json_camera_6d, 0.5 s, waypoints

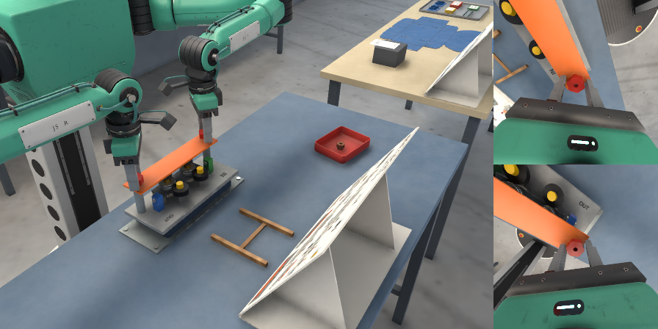R -243 31 952, 1 82 57, 13 56 -82, 39. L -104 -80 1110, 1 82 57, -31 -54 78, 39. Base. Camera 713, -1 -82 -57
{"right": {"position": [-0.243, 0.031, 0.952], "rotation": [0.992, -0.083, 0.099, 0.128, 0.565, -0.815], "gripper": 0.039}, "left": {"position": [-0.104, -0.080, 1.110], "rotation": [-0.949, 0.189, -0.251, -0.314, -0.539, 0.781], "gripper": 0.039}, "base": [0.000, 0.000, 0.000]}

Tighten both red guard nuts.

{"right": {"position": [-0.243, 0.031, 0.951], "rotation": [0.984, -0.109, 0.139, 0.176, 0.560, -0.809], "gripper": 0.020}, "left": {"position": [-0.104, -0.080, 1.110], "rotation": [-0.933, 0.215, -0.287, -0.359, -0.525, 0.772], "gripper": 0.020}, "base": [0.000, 0.000, 0.000]}
